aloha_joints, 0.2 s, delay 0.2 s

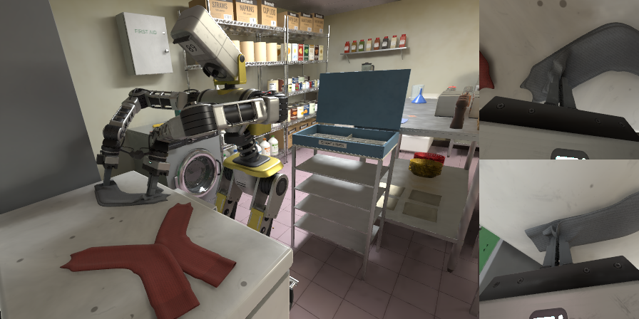R joints 106 61 -124 107 -107 58 62, 482 -317 875, 33 -6 -94, 18 98 0, 4. L joints 92 -2 -107 98 66 -79 107, 404 -79 875, 40 1 -92, 2 -100 0, 4. Torso joints 390. Base. Camera 717 721 1266, -66 -67 -34, -70 71 -6
[1.613, -0.028, -1.863, 1.716, 1.157, -1.372, 1.866, 0.04, 1.850, 1.066, -2.169, 1.873, -1.869, 1.011, 1.089, 0.04, 0.390, 0.000, 0.000, 0.000]

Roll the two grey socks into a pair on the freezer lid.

[1.608, -0.029, -1.866, 1.715, 1.153, -1.370, 1.867, 0.05, 1.843, 1.064, -2.171, 1.870, -1.875, 1.005, 1.094, 0.05, 0.390, 0.000, 0.000, 0.000]
